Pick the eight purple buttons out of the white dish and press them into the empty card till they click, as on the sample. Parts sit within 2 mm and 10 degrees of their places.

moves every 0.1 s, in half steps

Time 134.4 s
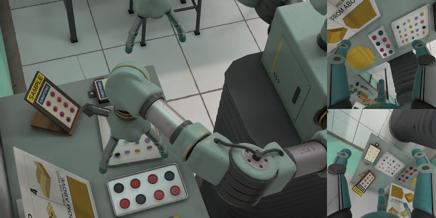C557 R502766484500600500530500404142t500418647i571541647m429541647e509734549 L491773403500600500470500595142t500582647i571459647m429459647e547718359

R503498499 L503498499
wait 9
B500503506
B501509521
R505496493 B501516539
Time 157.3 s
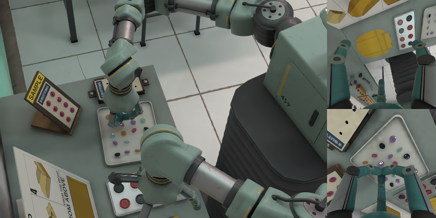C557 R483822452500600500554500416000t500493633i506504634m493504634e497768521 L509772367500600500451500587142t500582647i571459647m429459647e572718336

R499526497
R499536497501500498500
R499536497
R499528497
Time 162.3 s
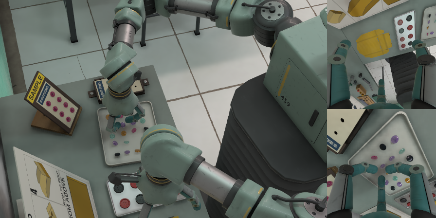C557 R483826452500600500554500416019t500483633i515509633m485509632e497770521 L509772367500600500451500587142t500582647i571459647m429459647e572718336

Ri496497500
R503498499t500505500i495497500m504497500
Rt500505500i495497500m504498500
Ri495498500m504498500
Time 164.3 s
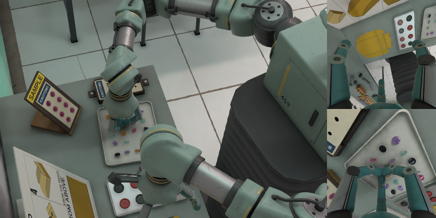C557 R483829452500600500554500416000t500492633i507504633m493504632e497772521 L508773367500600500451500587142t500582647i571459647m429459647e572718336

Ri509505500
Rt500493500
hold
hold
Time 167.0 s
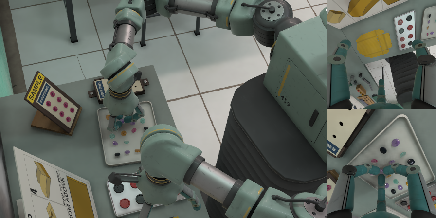C557 R483827454501600500553500416010t500487632i511506632m488507632e497771522 L509773367500600500451500587142t500582647i571459647m429459647e572718336

R518442561
R525446588
R530460608
R534476616
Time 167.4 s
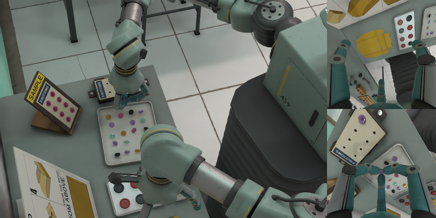C557 R487819468500600500553500415010t500487632i511506632m488507632e503766534 L509772367500600500451500587142t500582647i571459647m429459647e572718336

R531494606500500500500
R526508589
R518518561
R513522541
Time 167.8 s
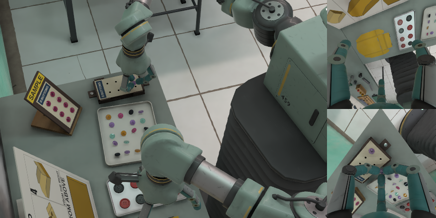C557 R491821482500600500554500416010t500487632i511506632m488507632e513763548 L509772367500600500451500587142t500582647i571459647m429459647e572718336

R508520523
R506516512
R504510505
hold
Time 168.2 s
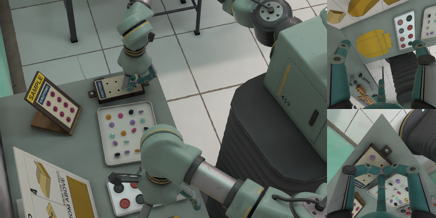C557 R491824484500600500554500416010t500487632i511506632m488507632e515763550 L509773367500600500451500587142t500582647i571459647m429459647e572718336

hold
R503498499
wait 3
R503500499
R504504501
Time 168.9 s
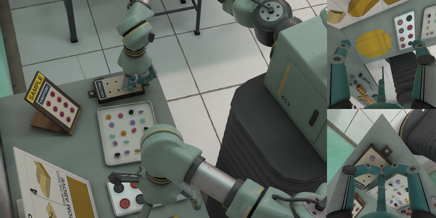C557 R491824484500600500554500416010t500487632i511506632m488507632e516764550 L509772367500600500451500587142t500582647i571459647m429459647e572718336

R503508502499498502500
R505510503
R503510502
R504510501
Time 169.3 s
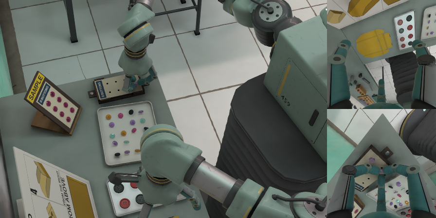C557 R492826485500600500554500416010t500487632i511506632m488507632e516764551 L509772367500600500451500587142t500582647i571459647m429459647e572718336

R503510499
R503510499
R503508499
R503506499
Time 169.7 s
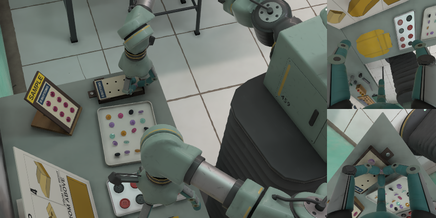C557 R492828485500600500554500416010t500487632i511506632m488507632e516764551 L509772367500600500451500587142t500582647i571459647m429459647e572718336

R503506499
hold
R503504499
R503506499
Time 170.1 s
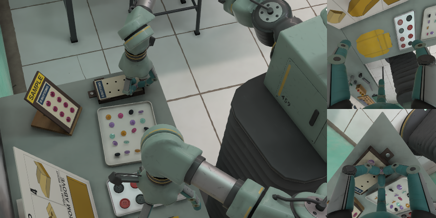C557 R492829485499600500554500416010t500488632i511506632m488507632e516765551 L509772367500600500451500587142t500582647i571459647m429459647e572718336

hold
R503498499
hold
hold
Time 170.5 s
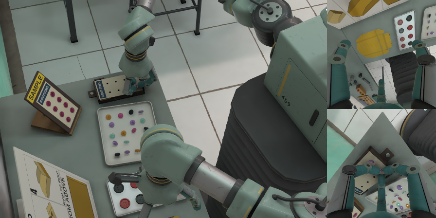C557 R492829485500600500554500416010t500488632i511506632m488507632e516765551 L509772367500600500451500587142t500582647i571459647m429459647e572718336

hold
hold
hold
Ri495498498m503496498
Rt500501499i498499499m502498499
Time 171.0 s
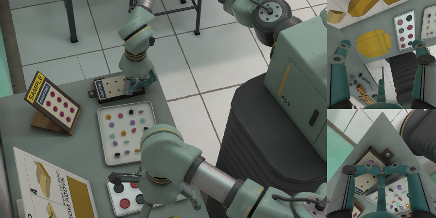C557 R492829485500600500554500416010t500488632i511506632m488507632e516765551 L509772367500600500451500587142t500582647i571459647m429459647e572718336

R501496498t500499500i501500500m500501500
Rt500498500i502501500m499501500
Rt500497500i503502500m497502500
Rm498501500
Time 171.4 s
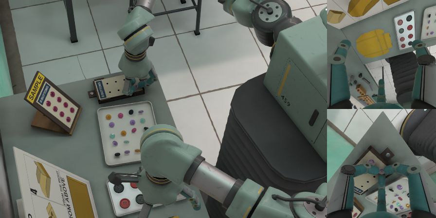C557 R492829485500600500554500416014t500485632i513507632m487508632e516765551 L508772367500600500451500587142t500582647i571459647m429459647e572718336

Rt500498500
R504492498502502501500
R504482498502506501500
R502470487500510500500
R502458472500514500500t500500501m500500501
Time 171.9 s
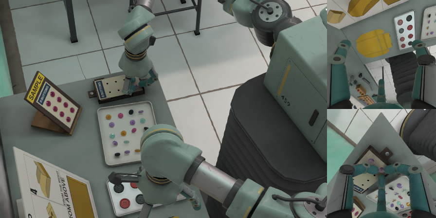C557 R492827484499600500552500415016t500484632i514508632m486509632e516764550 L509772367500600500451500587142t500582647i571459647m429459647e572718336

R502452448500518500500t500504501i496498500m503498501
R502452423500522500500t500505501
R499460402500524500500t500505500i496498500m504497500
R500472391500526500500t500505500i496498500m505497500
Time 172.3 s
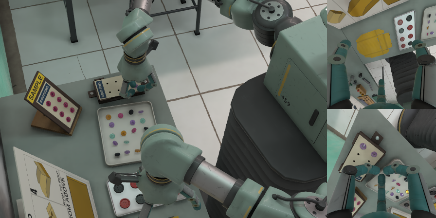C557 R492820474500600500542500409009t500488633i511506632m489507633e508765542 L509772367500600500451500587142t500582647i571459647m429459647e572718336

R501484393502526501500t500505500i496498500m505497500
R500496408502524501500t500505500i496498500m505497500
R501506428500520500500t500505500i496497500m505497500
R501514450500518500500i496497500
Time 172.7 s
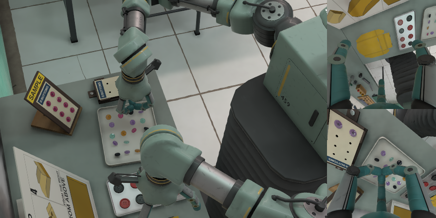C557 R491819458500600501529501404000t500493634i507505633m493504634e499768527 L508773367500600500451500587142t500582647i571459647m429459647e572718336

R503516468500514500500t500503498i497498498m504497497
R503514482500512500500t500505496i494496495m507496494
R502510490t500506496i494496495m507495494
hold
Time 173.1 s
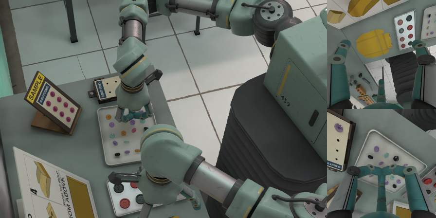C557 R491821454500600501522501402000t500494634i507504634m494504634e498771523 L509772367500600500451500587142t500582647i571459647m429459647e572718336

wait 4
Ri494496496
hold
hold
R503504502
R502512504
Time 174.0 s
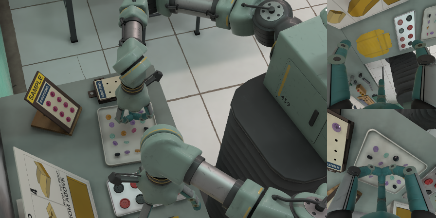C557 R491822454500600501522500402000t500494634i506504633m494504634e498771523 L509772367500600500451500587142t500582647i571459647m429459647e572718336

R501526506499502502500
R498536506
R498534506
R499528504
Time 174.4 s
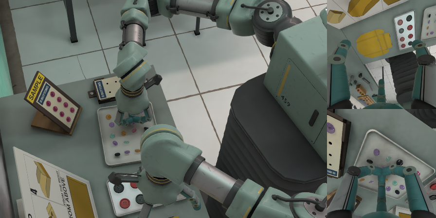C557 R491827455500600500521500402000t500494634i506504633m494504634e499774524 L509772367500600500451500587142t500582647i571459647m429459647e572718336

R502516501
R503510499
hold
R503500499
R503496499
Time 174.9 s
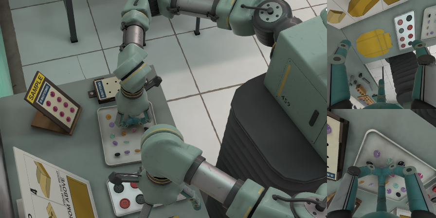C557 R490830455499600500521500402000t500494633i506504633m494504634e500775524 L509772367500600500451500587142t500582647i571459647m429459647e572718336

R503492499
R503490499t500501497i498498497m503498496
Rt500494499i504502499m496502498
Rt500489500i509505499m491505498
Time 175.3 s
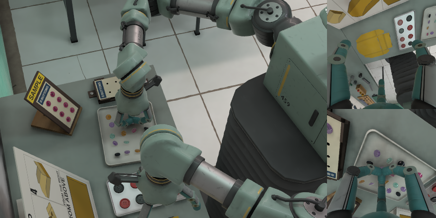C557 R490829455499600500521500402000t500492633i507504632m493504633e499775524 L508773367500600500451500587142t500582647i571459647m429459647e572718336

Rt500489501m491505500
Rt500493500
hold
hold
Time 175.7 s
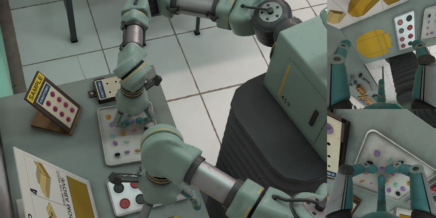C557 R490829455499600500521500402020t500482633i515509632m485509633e499775524 L509772367500600500451500587142t500582647i571459647m429459647e572718336

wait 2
R503500499
R504504498500498500500
R504506498
R501506498
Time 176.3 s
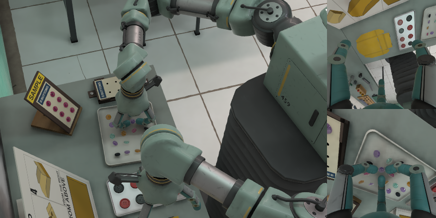C557 R491829455500600500521500402020t500482632i515509632m484509633e499775524 L509772367500600500451500587142t500582647i571459647m429459647e572718336

R501504498
hold
hold
hold
Rt500506500i496498500m504497500
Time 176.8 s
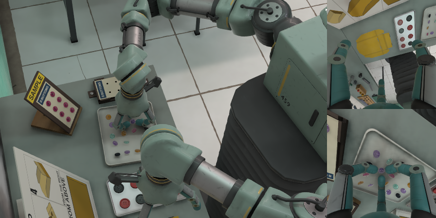C557 R490830455500600500522500402020t500482632i515509632m484509633e499776524 L509772367500600500451500587142t500582647i571459647m429459647e572718336

hold
Rm505497499
Rt500504500i496498500m505497499
Rt500504500i496498500m505498500
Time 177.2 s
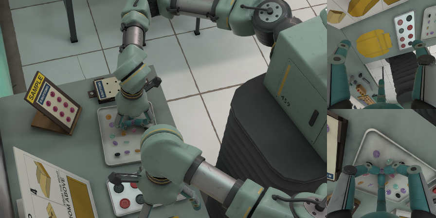C557 R490830455500600500522500402010t500488633i512507632m488506633e499776524 L509772367500600500451500587142t500582647i571459647m429459647e572718336

Rt500501499i498499499m502499499
Rt500502497i496497496m505497496
Rm505497495
hold
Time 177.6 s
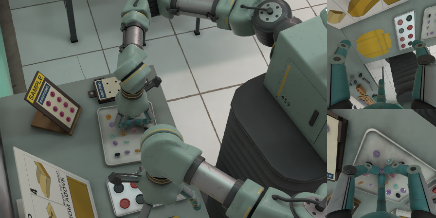C557 R490830455500600500522500402010t500488633i512507633m489506633e499776524 L509772367500600500451500587142t500582647i571459647m429459647e572718336

Rm504498497
Ri495499497
hold
Rm503498498
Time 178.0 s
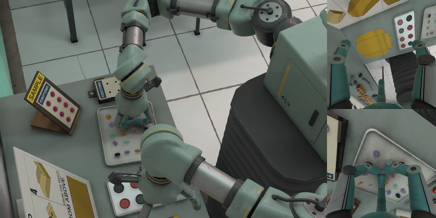C557 R490830455500600500522500402010t500487632i513506632m489506633e499776524 L509772367500600500451500587142t500582647i571459647m429459647e572718336

Rt500502499i496500498m502498498
R503496499
R502486501
R501474506
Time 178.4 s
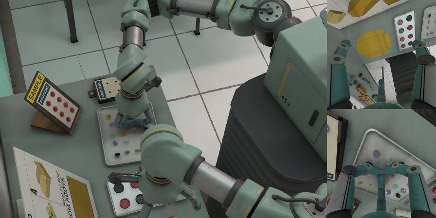C557 R490830455500600500522500402010t500488632i512507632m488506633e499776524 L509772367500600500451500587142t500582647i571459647m429459647e572718336

R497458522498500499500
R494446540
R487444571i497498498m504498498
R482448597
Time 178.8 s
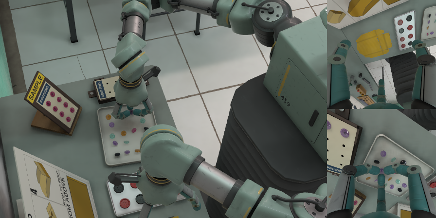C557 R489823460500600499522499402010t500488632i512507632m488506633e501771530 L509772367500600500451500587142t500582647i571459647m429459647e572718336

R477462618i496498498
R475476624
R479494614
R482508597503500499500
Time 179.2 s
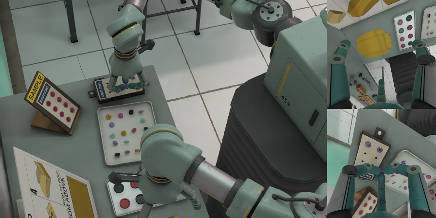C557 R485819477500600499522499402010t500488632i512507632m489506633e511765545 L509772367500600500451500587142t500582647i571459647m429459647e572718336

R487518569
R491522548
R496522527
R500516514
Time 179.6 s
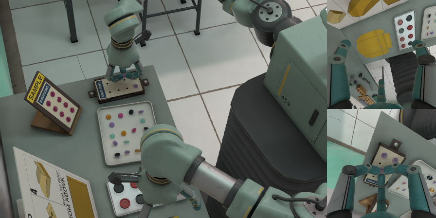C557 R483822489501600500522500402010t500488632i512507633m489506633e516764551 L509772367500600500451500587142t500582647i571459647m429459647e572718336

R501510506
hold
R503500499
hold
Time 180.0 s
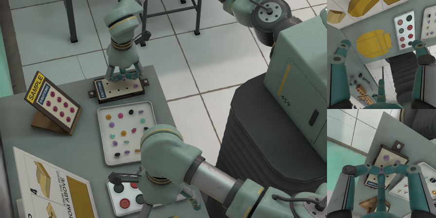C557 R483824490501600500522500402010t500488632i512507633m489506633e517764552 L509772367500600500451500587142t500582647i571459647m429459647e572718336

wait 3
R503500499
R503504499
R503510499499500502500
R504512501
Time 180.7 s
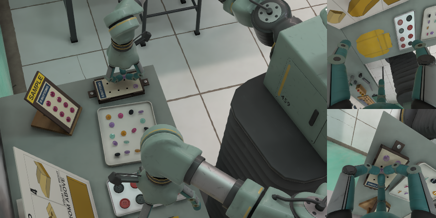C557 R483825490500600500522500402010t500488632i512507633m489506633e517764552 L509772367500600500451500587142t500582647i571459647m429459647e572718336

R504512501
R504508501
R503508499
R503506499
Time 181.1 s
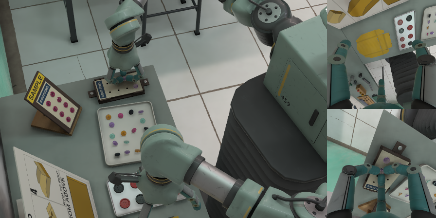C557 R483827490500600500522500402010t500488632i512507633m489506633e517765552 L509772367500600500451500587142t500582647i571459647m429459647e572718336

R503506499
R503506499
R503506499
R503504499
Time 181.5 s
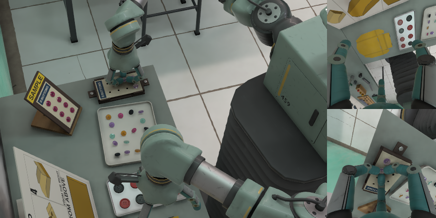C557 R483828490500600500522500402010t500487632i512507632m489506633e517765552 L509772367500600500451500587142t500582647i571459647m429459647e572718336

R503504499i495499497m503497497
R503498499m504497497
hold
Ri495499497
hold
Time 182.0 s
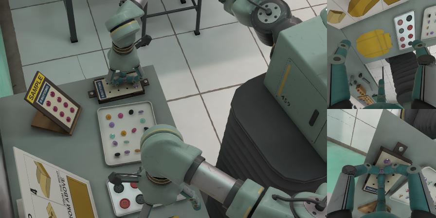C557 R483829490500600500522500402010t500487632i512506632m489506632e517765552 L509772367500600500451500587142t500582647i571459647m429459647e572718336

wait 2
Rm504497497
R501496498t500501500i498499499m502499499
Rt500499500i501500500m499500500
Rt500498500i502501500m498501500
Rt500496500i503502500m497502500
R503496499i502502500m497502500
hold
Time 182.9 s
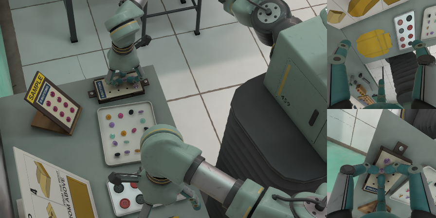C557 R483828490500600500522500402016t500484632i514508632m486507632e517765552 L509772367500600500451500587142t500582647i571459647m429459647e572718336

Rm499501500
hold
R503490499
R504482498500498500500
R509468487500494500500
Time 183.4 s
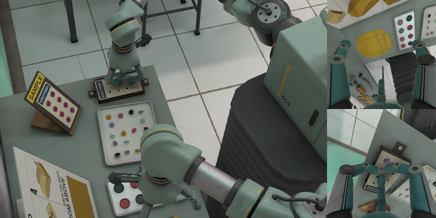C557 R483827490500600500522500403017t500483632i515508632m485508633e517765552 L509772367500600500451500587142t500582647i571459647m429459647e572718336

R515458474500490500500t500502500i499499500m502500500
R526452452500486500500t500505500i496498500m504498500
R535452432500484500500m504498500
R543460413500482500500t500504500i496498500m504497500
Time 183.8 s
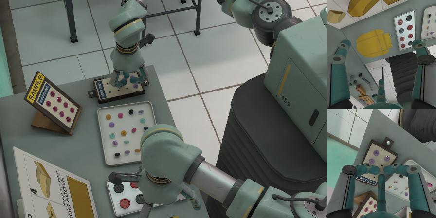C557 R487820482500600500530500404010t500488632i512507632m489507633e514765549 L509772367500600500451500587142t500582647i571459647m429459647e572718336

R549472405500480500500t500504500i496498500m504497500
R547486408500480500500t500504500i496498500m504497500
R542498422500482500500t500504500i496498500m504498500
R532508440500486500500t500504500i496497500m505498500
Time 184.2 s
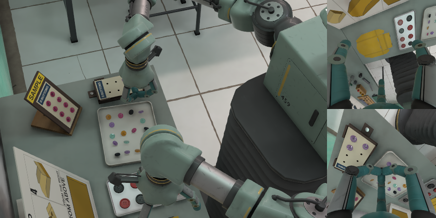C557 R494818468500600500540500408001t500492633i508505633m493504633e506767538 L509773367500600500451500587142t500582647i571459647m429459647e572718336

R525514457500488500500t500505500i496497500m504498500
R517516473500490500500t500502499i497498498m503498498
R510514485500492500500t500505497i494497496m506496495
R505510493500494500500i493496495m507496495
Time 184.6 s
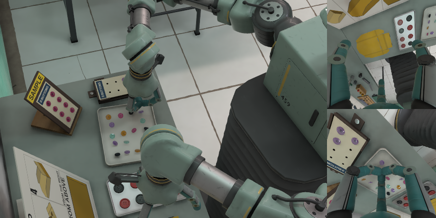C557 R496821463500600500545500411000t500493633i507504634m494504634e503770533 L509772367500600500451500587142t500582647i571459647m429459647e572718336

Rm507496495
hold
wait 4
R504504498
R504512498
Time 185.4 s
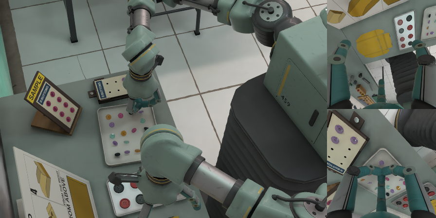C557 R496822463500600500546500411000t500493633i507504634m493504634e503770533 L509772367500600500451500587142t500582647i571459647m429459647e572718336

R505526496
R505536496
R505536496
R504530498
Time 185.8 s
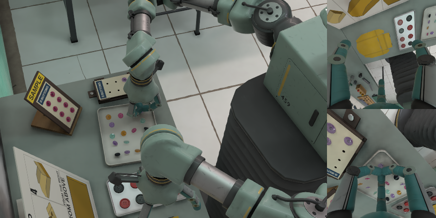C557 R496827463500600500546500411000t500493633i507504634m493504634e503773532 L509772367500600500451500587142t500582647i571459647m429459647e572718336

R503518499
R503510499
hold
hold
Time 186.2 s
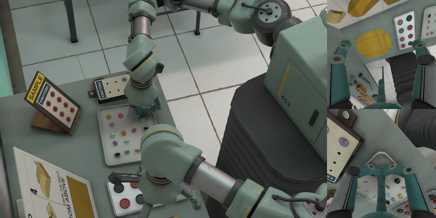C557 R497830463500600500546500411000t500493633i507504634m493503634e503774532 L509772367500600500451500587142t500582647i571459647m429459647e572718336

R503496499
R502492501
R502490501t500501498i498498497m503499497
R503490499t500494499i504502498m496503498
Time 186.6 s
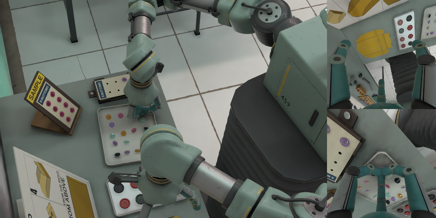C557 R496829463500600500546500411000t500493633i507504633m493504633e503774532 L508773367500600500451500587142t500582647i571459647m429459647e572718336

R503492499t500489500i508505499m492505499
Ri508505500m491505500
hold
hold
